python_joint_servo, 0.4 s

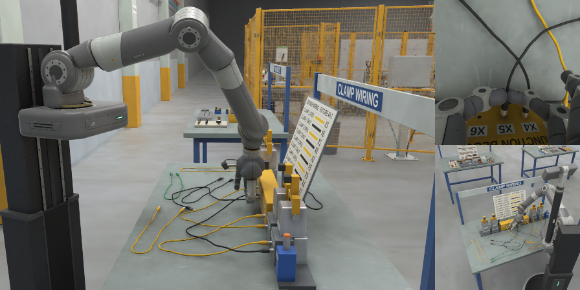R joints -11 68 30 91 -44 35 -70, 512 360 897, -9 16 -98, -44 88 19, 0, tips 0 -13 158, 30 96 176, 0 8 160, -30 95 176. Torso joints 969. Base. Camera 933 -948 1409, -37 90 -22, 92 38 0
arm.servo_j([-0.193, 1.179, 0.527, 1.592, -0.768, 0.614, -1.228])
arm.gripper.move(0.000)
arm.move_thumb(0.000, -0.013, 0.158)
arm.move_index(0.030, 0.096, 0.176)
arm.move_middle(0.000, 0.008, 0.160)
arm.move_ring(-0.030, 0.095, 0.176)
torso.move(0.969)
base.move(0.000, 0.000, 0.000)

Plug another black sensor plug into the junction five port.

arm.servo_j([-0.201, 1.154, 0.510, 1.618, -0.772, 0.541, -1.172])
arm.move_thumb(0.000, 0.000, 0.150)
arm.move_middle(0.000, -0.011, 0.147)
arm.move_ring(-0.030, 0.096, 0.176)
